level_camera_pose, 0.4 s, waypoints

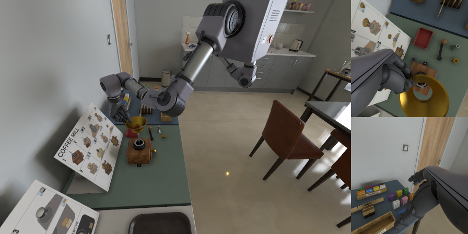R 131 349 1249, -54 82 -18, -65 -27 71, 96, tips 15 -12 123, 26 105 124, 5 106 125, -16 106 122, -40 102 103. L -216 516 675, 63 74 -24, 64 -66 -40, 0, tips 15 -41 123, 21 -52 125, 5 -51 124, -12 -42 56, -28 -40 52. Base. Camera 759, 4 57 82, 100 -6 0
R533587562446582482435473571096t500500500i500500500m500500500r500500500l500500500 L446629419563574476564434460000t500500500i500500500m500500500r500500500l500500500 B500500500

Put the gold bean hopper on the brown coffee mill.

L447640419557578475568438461000t505465480i498521489m500517489
